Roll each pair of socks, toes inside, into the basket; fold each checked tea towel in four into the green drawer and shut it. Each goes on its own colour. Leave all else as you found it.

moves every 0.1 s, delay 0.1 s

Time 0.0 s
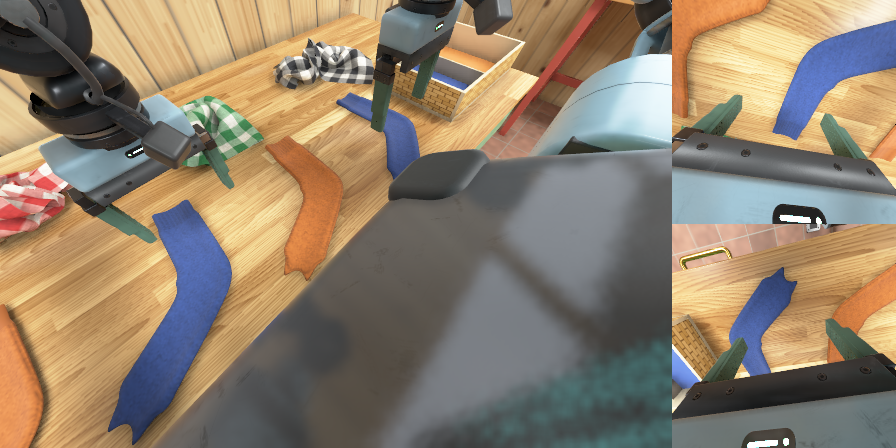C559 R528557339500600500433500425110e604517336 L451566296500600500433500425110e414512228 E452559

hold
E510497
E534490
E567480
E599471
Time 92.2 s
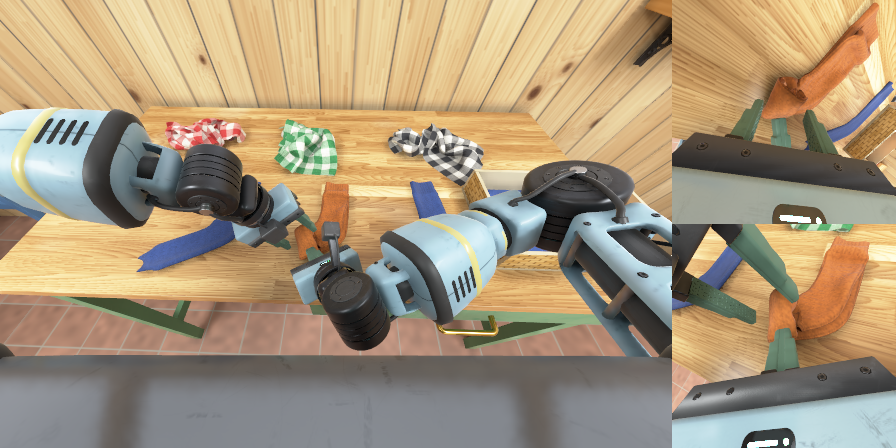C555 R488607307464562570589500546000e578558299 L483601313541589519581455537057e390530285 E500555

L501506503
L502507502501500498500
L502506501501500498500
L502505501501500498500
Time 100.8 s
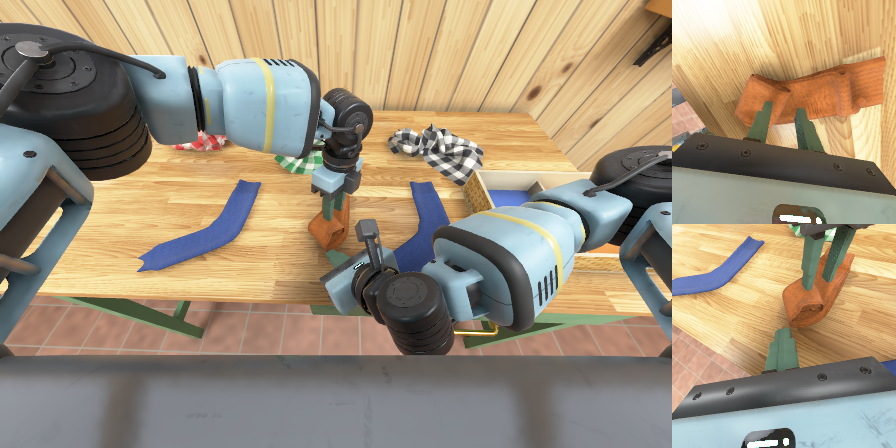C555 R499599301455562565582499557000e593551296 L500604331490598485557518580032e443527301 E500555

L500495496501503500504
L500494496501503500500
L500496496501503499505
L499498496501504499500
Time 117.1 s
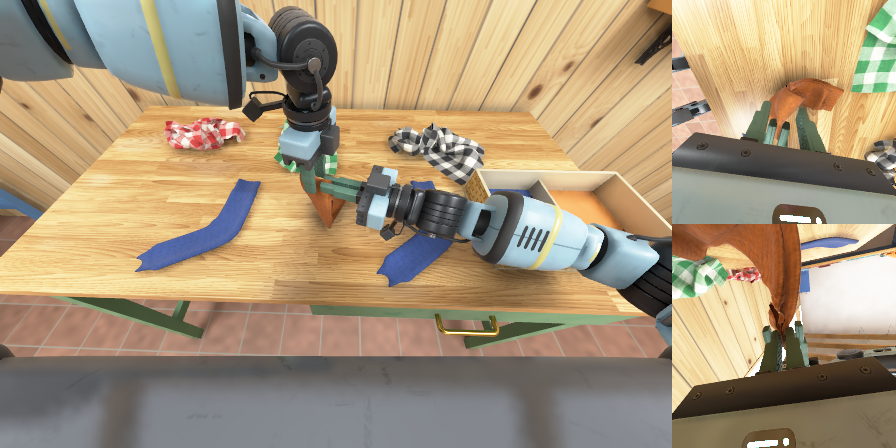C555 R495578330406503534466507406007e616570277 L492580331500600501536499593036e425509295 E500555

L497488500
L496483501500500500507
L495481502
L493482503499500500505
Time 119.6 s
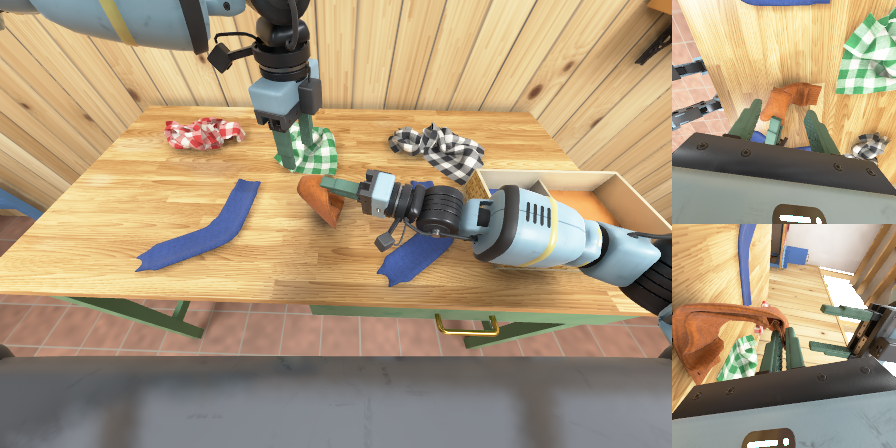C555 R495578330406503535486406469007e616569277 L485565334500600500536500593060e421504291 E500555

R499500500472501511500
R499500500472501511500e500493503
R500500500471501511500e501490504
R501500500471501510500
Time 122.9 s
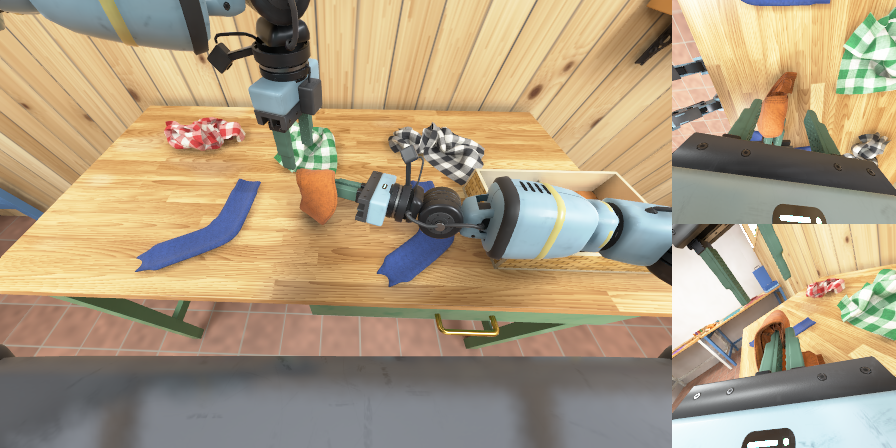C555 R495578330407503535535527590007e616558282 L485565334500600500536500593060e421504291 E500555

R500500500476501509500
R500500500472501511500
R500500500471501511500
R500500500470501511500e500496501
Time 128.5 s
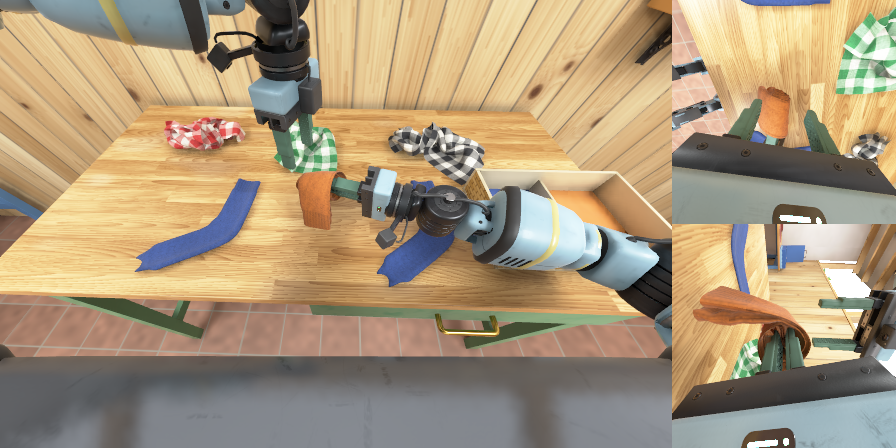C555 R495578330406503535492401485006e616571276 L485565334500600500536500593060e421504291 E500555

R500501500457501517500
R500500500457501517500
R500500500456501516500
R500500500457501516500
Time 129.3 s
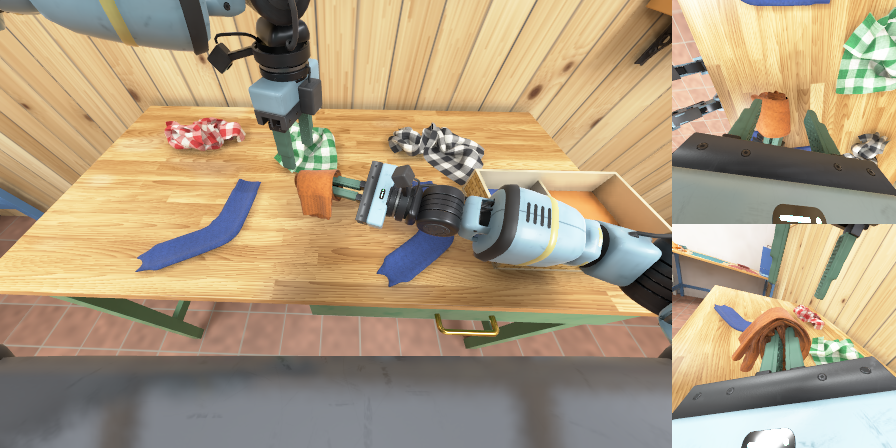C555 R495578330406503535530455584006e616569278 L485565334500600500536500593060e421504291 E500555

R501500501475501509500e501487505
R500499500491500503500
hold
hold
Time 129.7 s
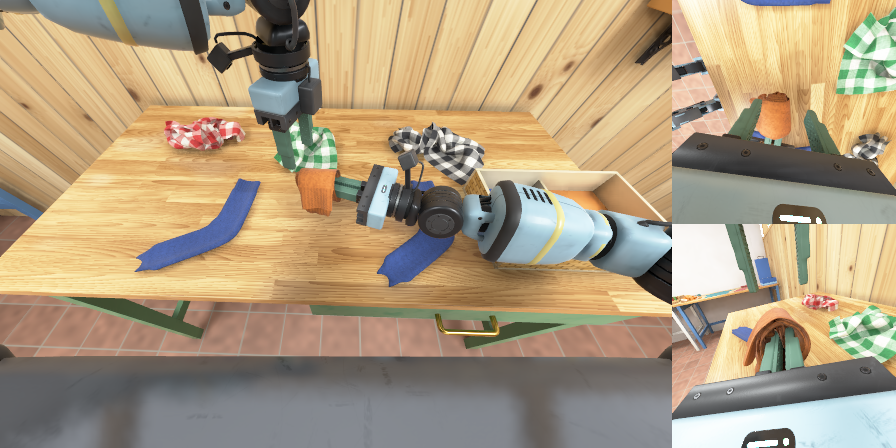C555 R495578330406503535535493593006e616564279 L485565334500600500536500593060e421504291 E500555

hold
hold
hold
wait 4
L503503500494500502511
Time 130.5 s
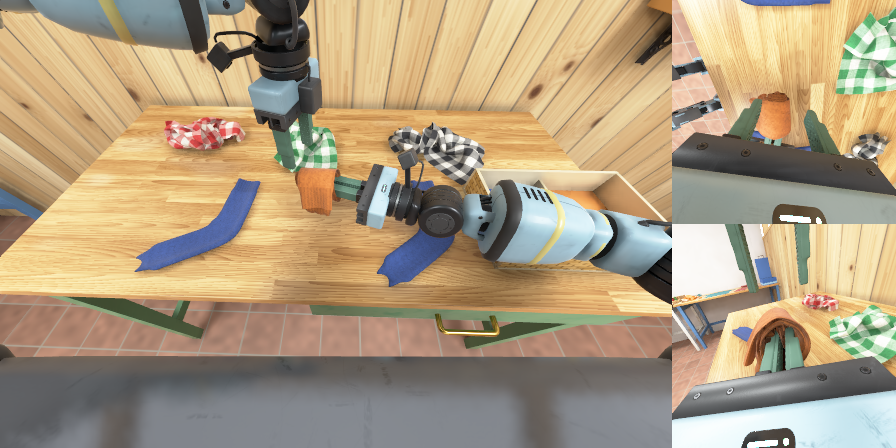C555 R495578330406503535535493593006e616564279 L485564334500600500536500593060e421504291 E500555

L507507500488500505521
L509508500486500506500
L508507499486500506512
R500500500 L507507498486500506500
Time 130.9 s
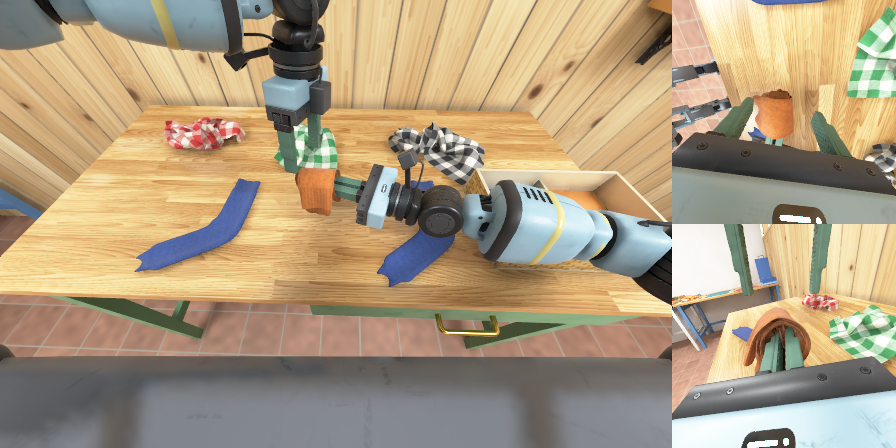C555 R495578330406503535535493593006e616564279 L488567334495599486535515592081e430507294 E500555

L507508498487500505500
L504512497492500503500
L500516496
L497518494
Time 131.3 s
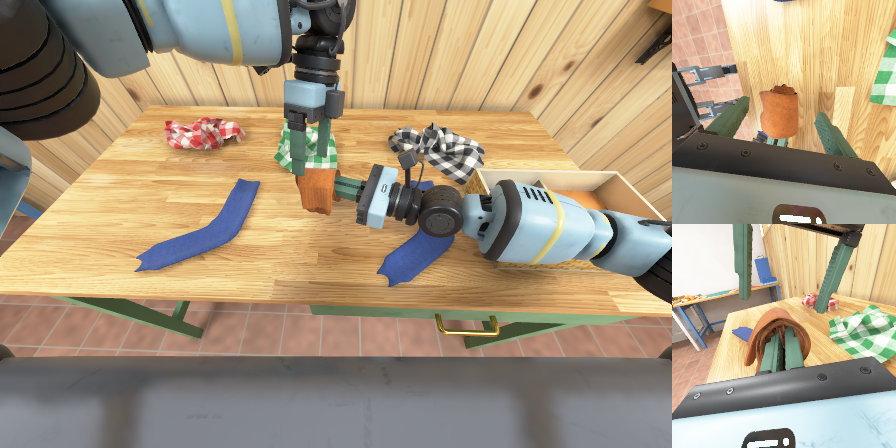C555 R495578330406503535535493593006e616563279 L490570333488594469534534588092e441514297 E500555

L497519493
L498518493
L499516494500500500487
L499511497
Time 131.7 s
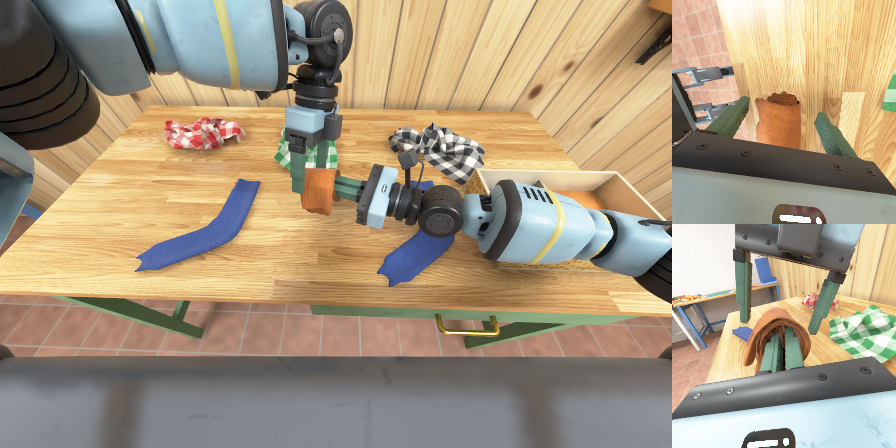C555 R495578330406503535535493593006e616563279 L489578330488594469534534588092e437517298 E500555

L500505500
L500501500
hold
hold
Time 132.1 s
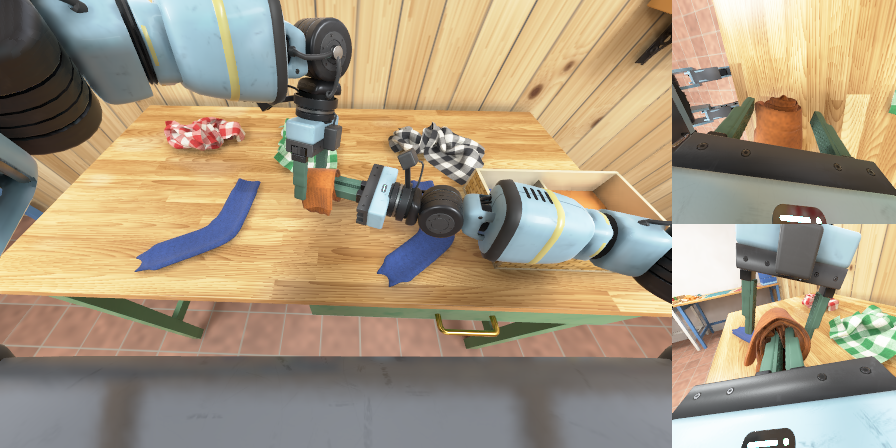C555 R495578330406503535535493593006e616563279 L489581329488594469534534588079e437518299 E500555

L500500500500500500487
L500500501
hold
hold
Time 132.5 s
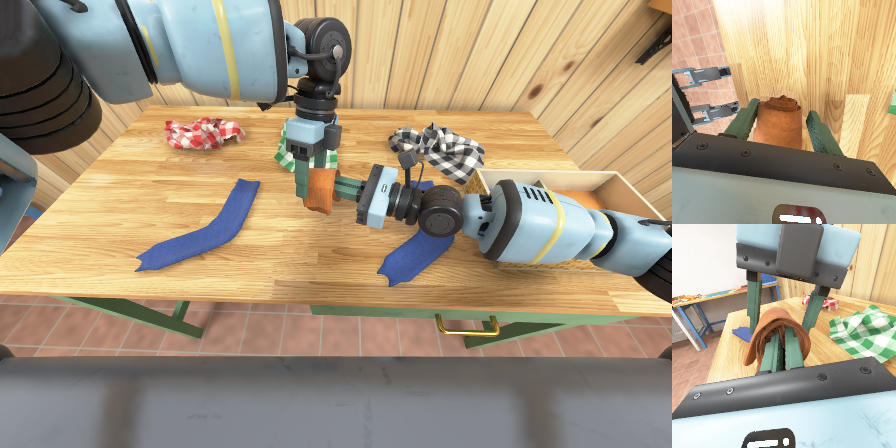C555 R495578330406503535535493593006e616563279 L489581329488594469534534588066e437518299 E500555

L500500500500500500487
hold
L500500501
hold
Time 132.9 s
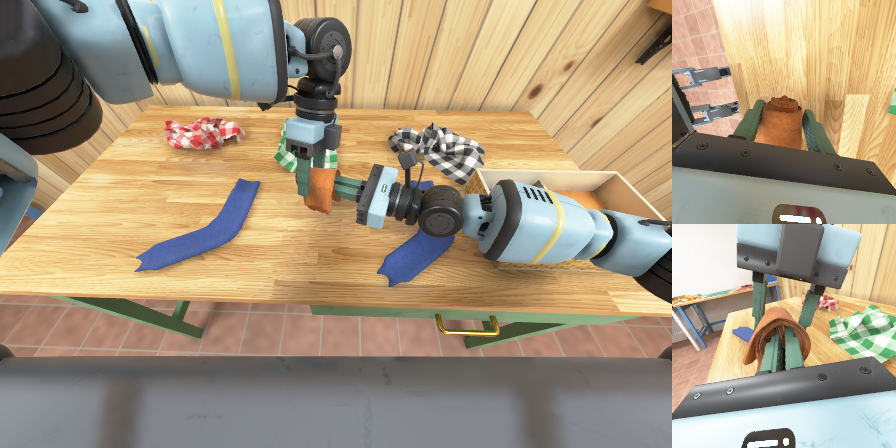C555 R495578330406503535535493593006e616563279 L489581329488594469534534588053e437518299 E500555

hold
L500500500500500500487
hold
L501500501
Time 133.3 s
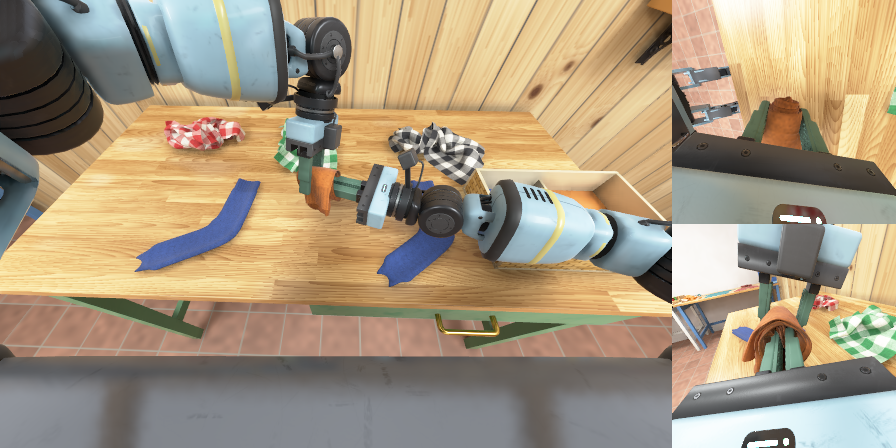C555 R495578330406503535535493593006e616563279 L489581330488594469534534588040e437518299 E500555

hold
hold
L500500500
L500500500500500500490
hold
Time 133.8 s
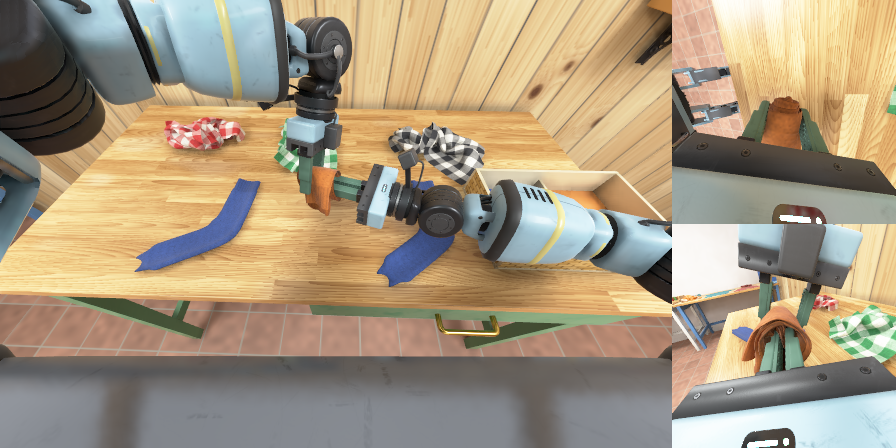C555 R496578330406503535535493593006e616563279 L489581330488594469534534588040e437518299 E500555

hold
hold
L501500501500499500490
L501500501500499500490
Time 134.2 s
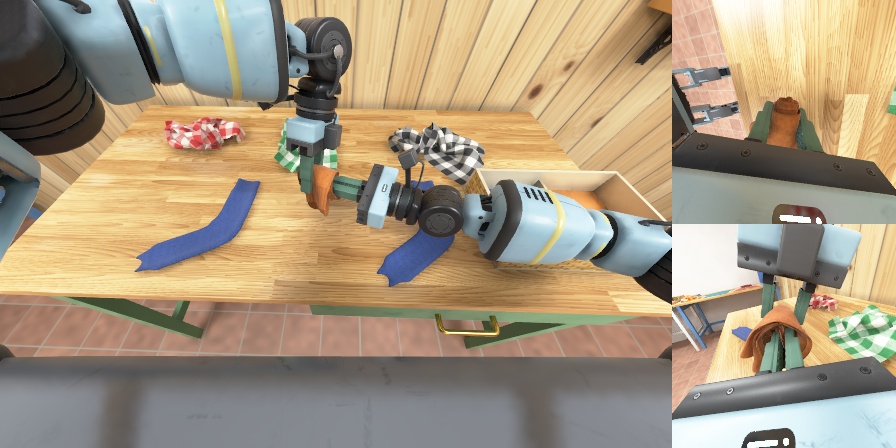C555 R496578330407503535535493593006e616564279 L489581330487594468534534588024e437518299 E500555

hold
L501500501500500500490
hold
hold
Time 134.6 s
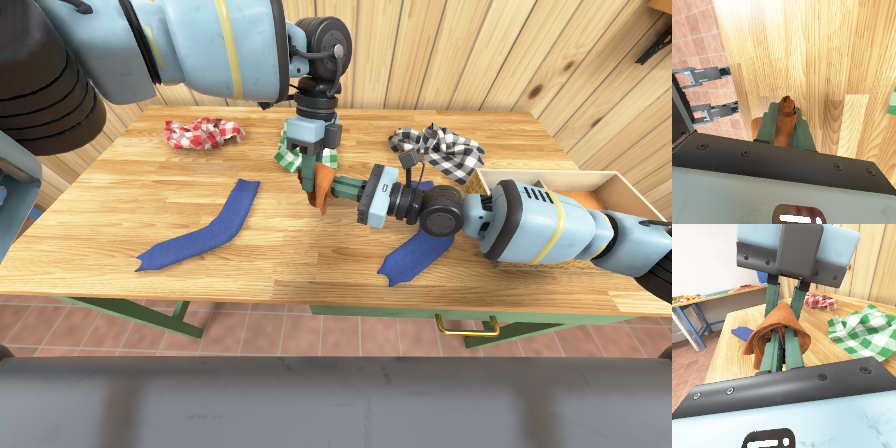C555 R496578331407503536535493593006e617564279 L489581330487594468533534588018e438518299 E500555

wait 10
R500500500500500500500
hold
hold
L500500500
R500500500
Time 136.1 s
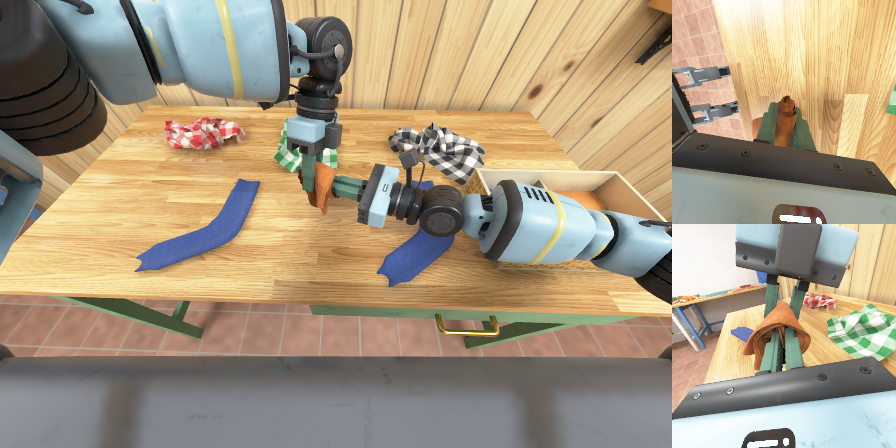C555 R496578331407503536536493593006e617564279 L489581330487594468533534588018e438518299 E500555

hold
hold
hold
R500500500500500500506
hold
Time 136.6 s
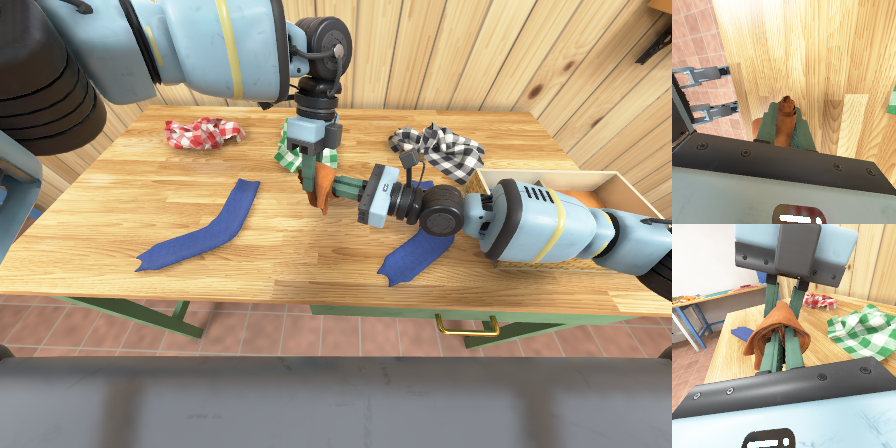C555 R496578331407503536536493593006e617563279 L489581330488594468533534588018e438518299 E500555

hold
hold
R499499498
R501499496
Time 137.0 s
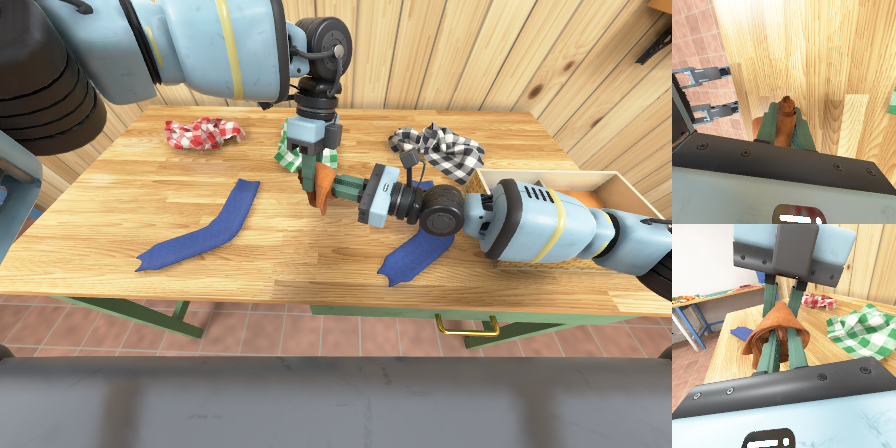C555 R496578331407503536536493593012e617563279 L489581330487594468533534588018e438518299 E500555

R503498493
R505498493
R506499495
R507499497501499501500
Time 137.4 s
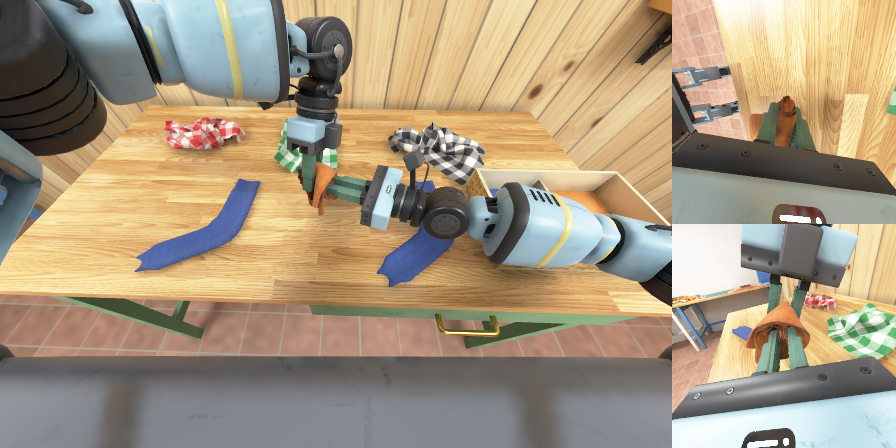C555 R498578329407504536536493593012e618564277 L489581330488594468533534588018e438518299 E500555

R508499498
R511499497
R514500495e510484495
R515500494e510481495
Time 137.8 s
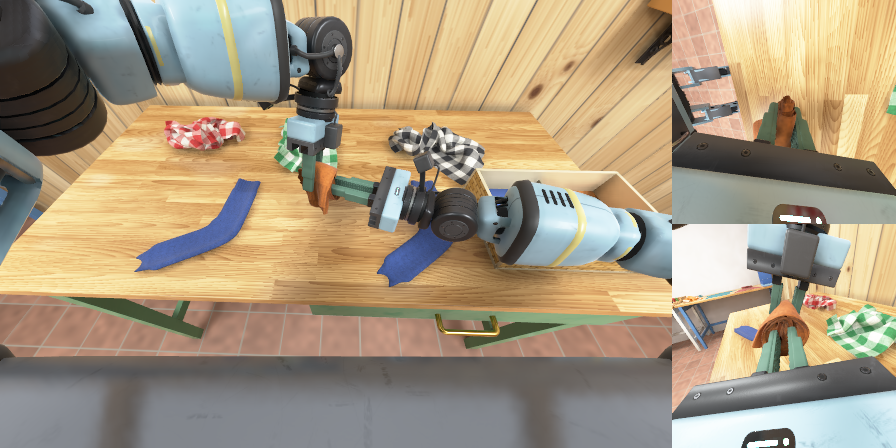C555 R502578328406502535535493593012e621558277 L489581330488594468533534588018e438518299 E500555

R514500493e510480496
R514500493e507474498 L500501500
R514500494e504469500
R509499497e502477501
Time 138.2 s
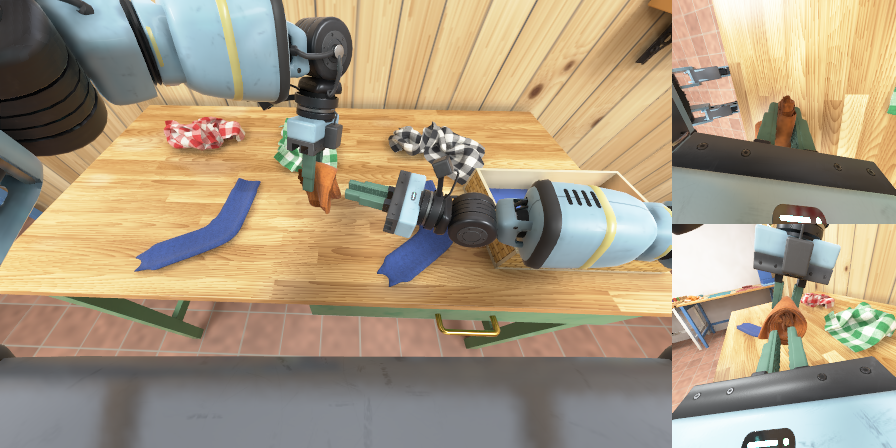C555 R508578325406502535535493593012e625549275 L489582330487594468533534588018e438518299 E500555

hold
hold
hold
hold
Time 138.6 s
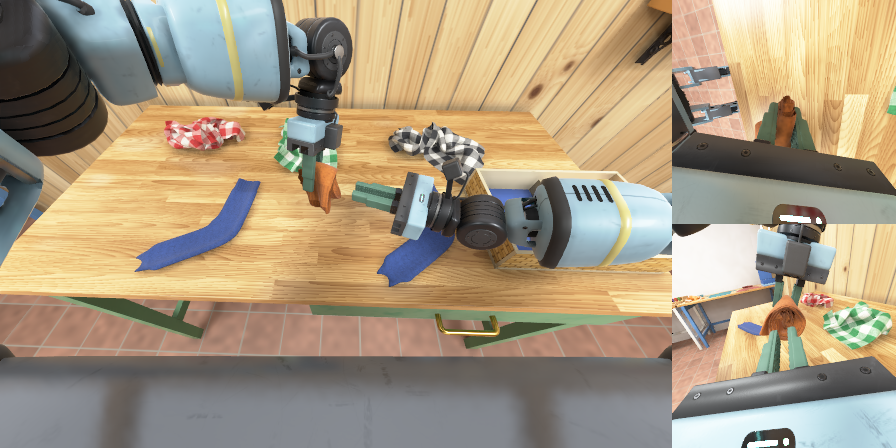C555 R510577324406502535535493593012e625544275 L490581330488594468533534588018e438518299 E500555

hold
R500501501500500499500
R501502502500500498500
R502503504500501496500
R503504506500501494500
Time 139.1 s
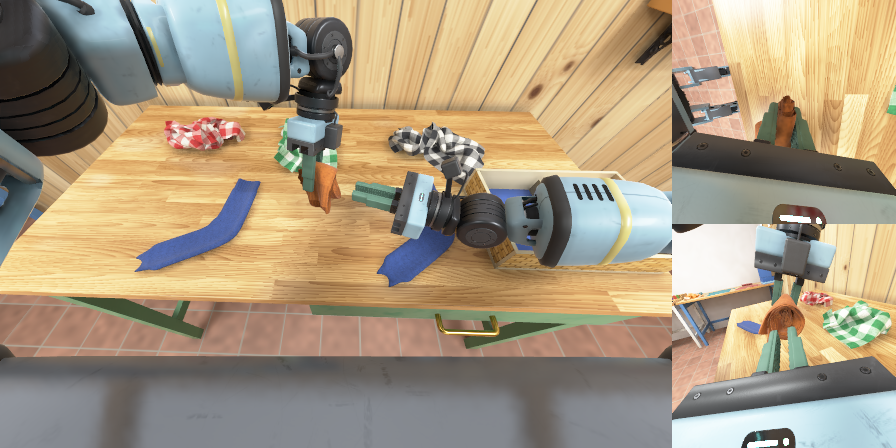C555 R511578325407505535535492593012e625543276 L490581330488594468533534588018e438518299 E500555

R504505507500501493500e502499498
R505506509500502491500
R507507511500502489500
R509508512500502487500
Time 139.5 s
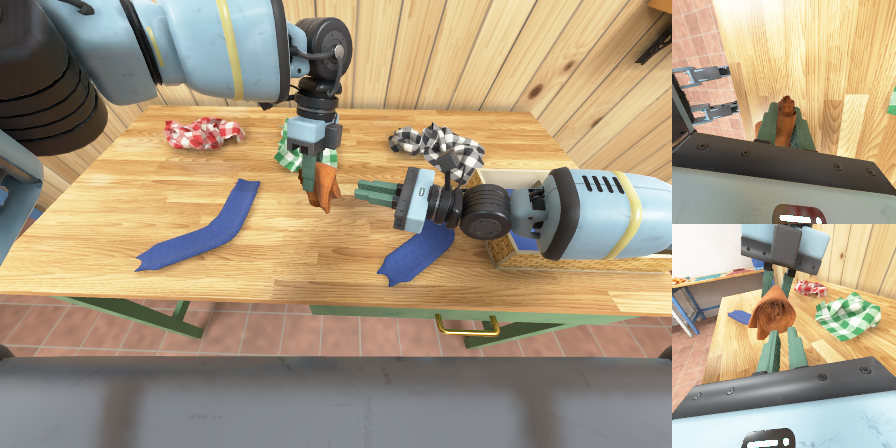C555 R512580328409516538536488593012e626543275 L490581330488594468533534588018e438518299 E500555

R511508512500502486500e503499496
R515508512500502484500e504500494
R518509512499502483500e504497495
R520507512498502483500e504495496
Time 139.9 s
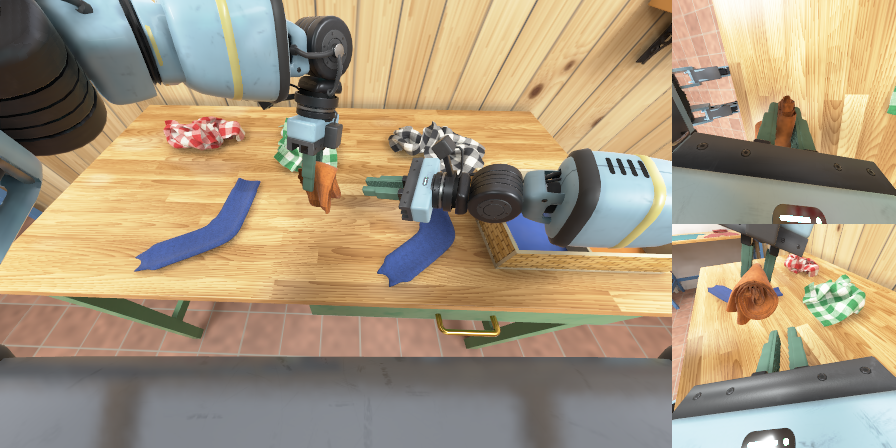C555 R518584333416535540535480591012e627541274 L489581330488594468533534588018e438518299 E500555

R523507511498502482500e503496496
R526505510497502481500e503495496
R529503507496502481500e503494496
R532503504495501481500e505495495
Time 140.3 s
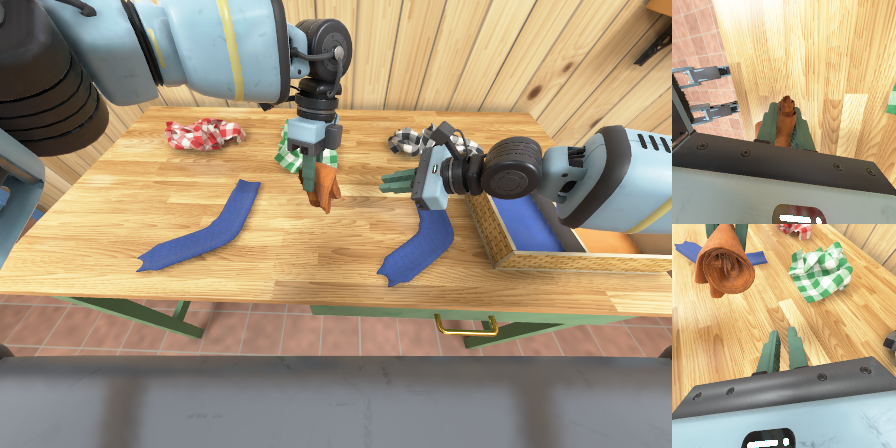C555 R529588338430558540531474591012e629540272 L490582330488594468533534588018e438519299 E500555

R534499502495501481500e504496495
R535497499494500481500e504495495
R535495496494500482500e503493496
R536494493493500483500e504495495
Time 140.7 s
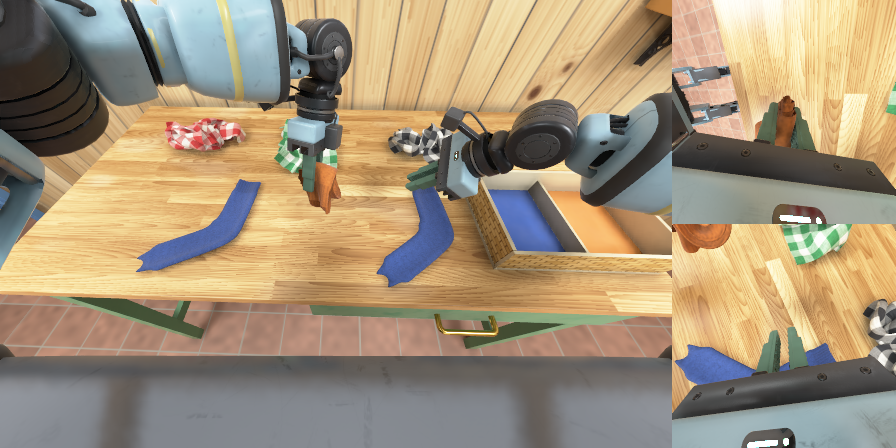C555 R543587338449578535525474593012e630537270 L490582330488594468533534588018e438518299 E500555

R537490491492499483500e503495496
R536489489492499484500e503494495
R534488486492499485500e503496496
R533487485492498486500e503495495
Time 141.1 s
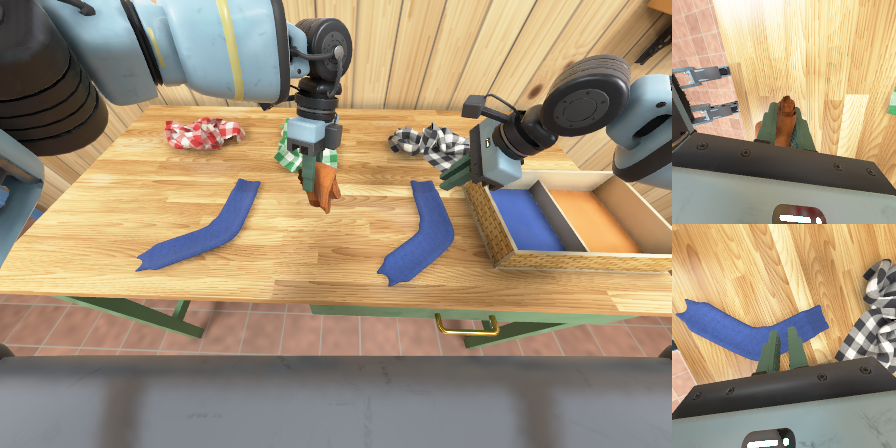C555 R559582334469592526518479596012e632536268 L490582330488594468533534588018e438519299 E500555

R532487484491498487500e502497497
R529484486492499489500e502495497
R526487484492499490500e502497497
R523486485493498491500e502497497
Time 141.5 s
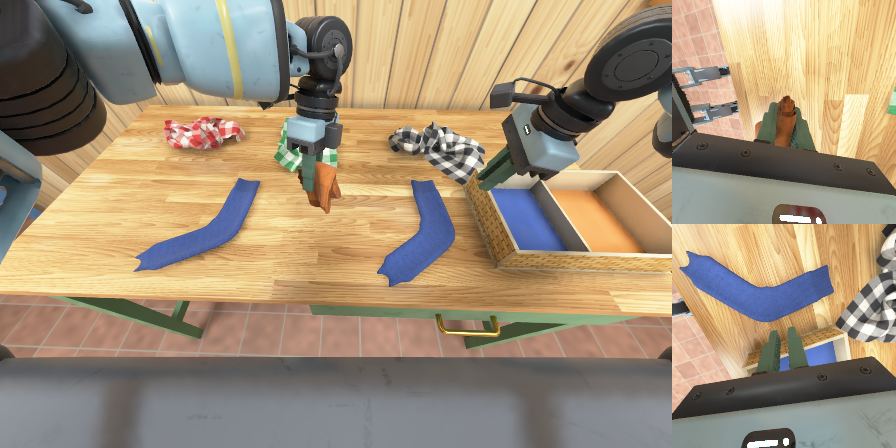C555 R573575327486598513513489599012e633533265 L489581330488594468533534588018e438518299 E500555

R520487486493498492500e501497498
R518489488494499494500e501498499
R514490491495499495500e501498498
R511493492496499496500e501499499
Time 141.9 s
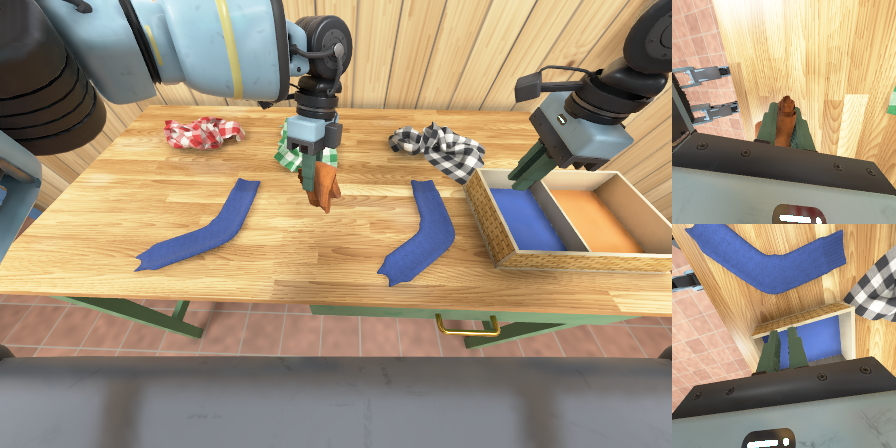C555 R581570321496600504510496599012e634532264 L490581330488594468533534588018e438518299 E500555

R507495494497499497500
R504497497
hold
hold
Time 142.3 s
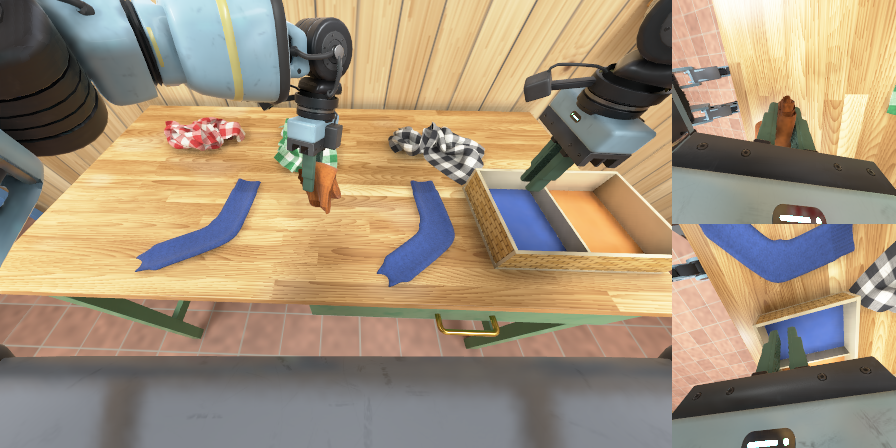C555 R584569319500600500508500600012e635532264 L490582330488594468533534588018e438518299 E500555

hold
L504492500506497498500
L509483500511494496500
L514479499513493495500
L519482499512493496500
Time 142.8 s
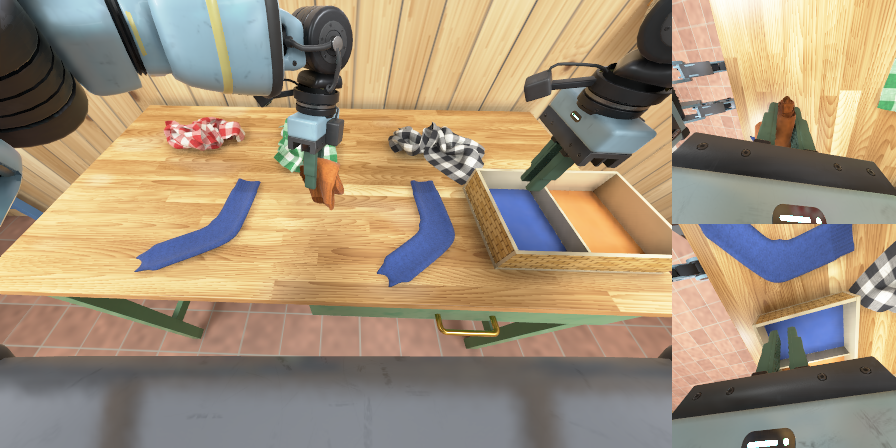C555 R584569319500600500508500600012e635532263 L491578330491597476530526592018e435514297 E500555

L525486500511492497500
L531489499510490497500
L535490499510490498500
L534490499510491498500
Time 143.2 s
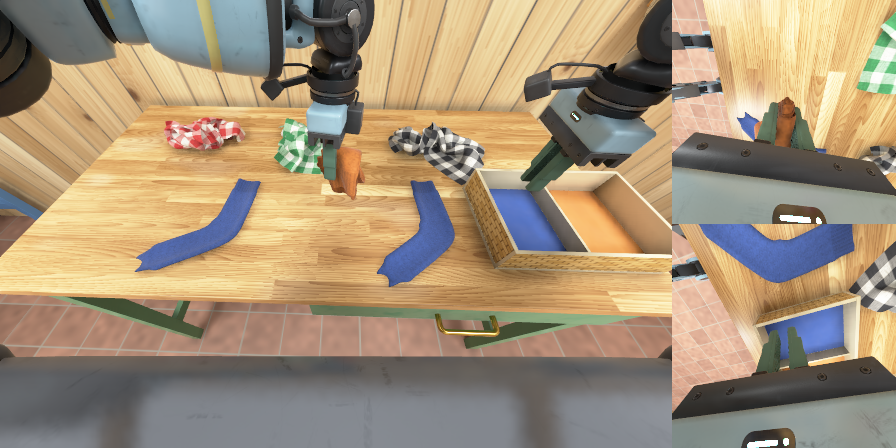C555 R584569319500600500508500600012e635532263 L502572329498600491519509598018e437508295 E500555

L522494500506494499500
L507498500
hold
hold
